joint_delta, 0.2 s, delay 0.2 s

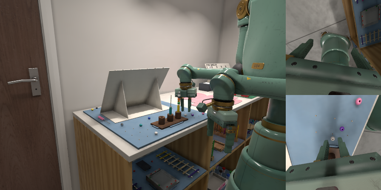R joints 0 -5 10 96 137 121 73, 328 -254 850, -5 7 -100, -82 56 8, 26. L joints 5 0 -27 90 40 -114 65, 334 99 848, 0 0 -100, 0 -100 0, 110. Torso joints 497. Base. Camera 657 617 1142, -9 -97 -23, -100 10 0

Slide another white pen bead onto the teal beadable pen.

R499503498471532454542500 L500500500501500498500500 B500500500
